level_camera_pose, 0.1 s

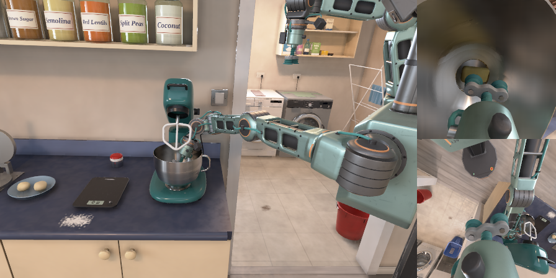R 279 70 888, 0 100 0, -68 0 -73, 40. L -110 513 954, -39 87 -31, -90 -43 -8, 40. Camera 1530, 1 37 93, 100 -4 0
R570518472500600500432500427040 L473628489461587469410457492040

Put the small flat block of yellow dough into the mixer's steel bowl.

L474620491453584472414449493040
